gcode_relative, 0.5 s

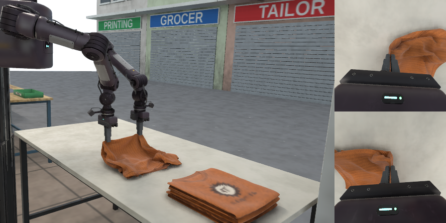R 404 32 109, 2 1 -100, -58 82 0, 4. L 567 158 113, 2 1 -100, 58 -82 1, 3. Base. Camera 493 -1449 524, 13 98 -18, 99 -13 5

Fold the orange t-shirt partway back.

T1 G91 G1 X-20.2 Y31.1 Z-45.4 A-0.4 B0.5 C0.0 S0.0
T2 G91 G1 X-20.2 Y31.1 Z-47.3 A-0.3 B0.5 C0.0 S5.6
